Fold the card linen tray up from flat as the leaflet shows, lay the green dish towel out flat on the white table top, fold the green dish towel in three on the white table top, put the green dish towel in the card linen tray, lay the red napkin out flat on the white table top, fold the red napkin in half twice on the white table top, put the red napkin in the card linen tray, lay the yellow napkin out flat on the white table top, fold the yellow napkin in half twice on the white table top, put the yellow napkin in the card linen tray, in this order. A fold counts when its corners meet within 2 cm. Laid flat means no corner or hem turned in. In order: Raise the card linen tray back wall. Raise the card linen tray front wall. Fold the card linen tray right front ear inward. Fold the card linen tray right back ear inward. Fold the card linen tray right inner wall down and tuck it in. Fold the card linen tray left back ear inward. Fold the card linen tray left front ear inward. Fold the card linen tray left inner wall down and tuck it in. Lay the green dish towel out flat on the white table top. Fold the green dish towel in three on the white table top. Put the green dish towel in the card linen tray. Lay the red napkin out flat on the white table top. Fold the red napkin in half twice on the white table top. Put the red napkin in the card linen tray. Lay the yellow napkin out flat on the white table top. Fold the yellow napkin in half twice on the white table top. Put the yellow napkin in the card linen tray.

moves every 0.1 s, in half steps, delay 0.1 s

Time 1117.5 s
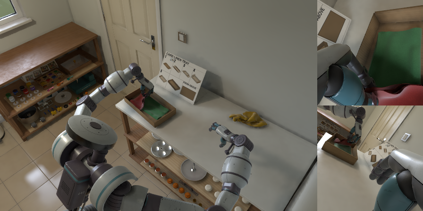C545 R572839510480590539459456580100t521498653i530618654m506618654e546819373 L453854636478597503403477510001t522457654i530436655m505434655e347828588

L506510499
L508510499
L508508499
L508508499
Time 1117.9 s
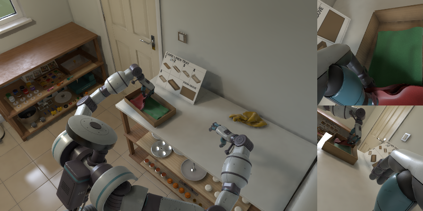C545 R572839510480590539459456580100t521498653i530618654m506618654e546819373 L454856636478597503403477510001t522457654i530436655m505434655e348829588

L508508499
L508510499
L506510499
L506510501
